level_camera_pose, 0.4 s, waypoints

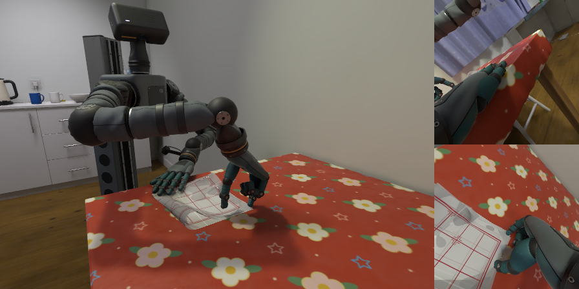R 48 274 490, -21 97 -12, 84 24 49, 41, tips 15 9 125, 15 86 126, 6 44 74, -10 40 66, -22 40 59. L -146 354 652, -11 89 -45, 21 46 86, 29, tips 55 -104 74, 27 -143 97, 5 -153 102, -18 -145 97, -40 -124 84. Camera 978, 0 26 96, 100 1 0
R512568372479597488584524549041t500500500i500500500m500500500r500500500l500500500 L463589413489589455521546586029t500500500i500500500m500500500r500500500l500500500

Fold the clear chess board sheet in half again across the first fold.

R512569372479597487584525548039i500498499 L463588413489589456521545587028i501501501m500502503r499500500
